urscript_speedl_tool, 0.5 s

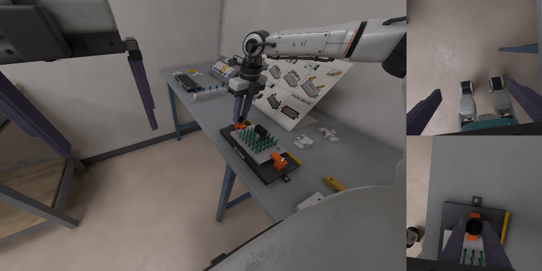R 153 331 462, 0 100 1, 90 0 44, 29. L -159 156 175, 0 100 0, 90 0 44, 128. Base. Head -26 43. Camera 404, 0 68 73, 100 0 0

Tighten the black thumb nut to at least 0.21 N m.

speedl(in_tool([-0.002, -0.001, 0.002, 0.00, 0.00, 1.59]), a=5) # right
rq_move(202) # right
speedl(in_tool([0.000, 0.000, 0.000, 0.00, 0.00, 0.00]), a=5) # left
rq_move(0) # left
set_base([0.000, 0.000, 0.000])
set_head([0.00, 0.00])
